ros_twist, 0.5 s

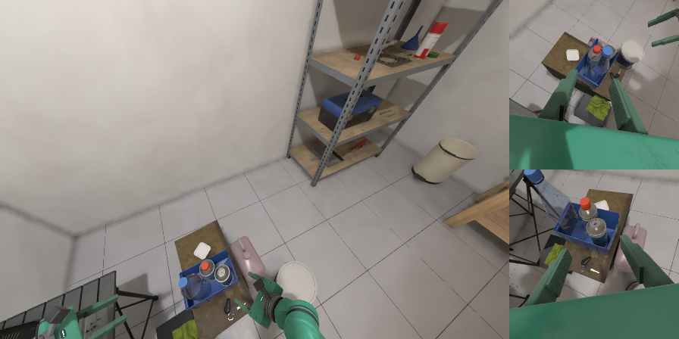R 345 36 295, 38 65 -66, 87 -50 0, 81. L 286 378 424, 52 -49 -70, -68 -73 0, 52. Base. Head 0 50. Camera 277 0 1041, 64 0 -77, 0 -100 0

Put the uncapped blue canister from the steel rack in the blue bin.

finished: true
